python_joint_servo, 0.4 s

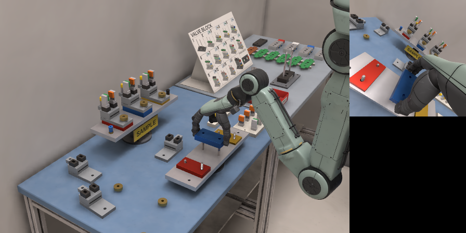R joints 25 -4 141 6 -100 -8, 452 -125 980, 0 0 -100, 97 -24 1, 94, tips 20 1 149, 31 114 150, 8 114 150, -13 51 67. Torso joints 678. Base. Camera 152 1074 1763, 29 -82 -50, -94 -34 0
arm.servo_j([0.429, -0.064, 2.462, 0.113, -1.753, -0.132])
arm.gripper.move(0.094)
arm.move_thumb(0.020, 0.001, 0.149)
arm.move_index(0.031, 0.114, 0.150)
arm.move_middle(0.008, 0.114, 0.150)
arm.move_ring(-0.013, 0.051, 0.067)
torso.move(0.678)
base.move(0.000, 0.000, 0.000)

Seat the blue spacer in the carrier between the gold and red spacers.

arm.servo_j([0.434, -0.084, 2.444, 0.120, -1.718, -0.146])
arm.gripper.move(0.079)
arm.move_thumb(0.021, 0.029, 0.148)
arm.move_index(0.030, 0.100, 0.151)
arm.move_middle(0.008, 0.100, 0.149)
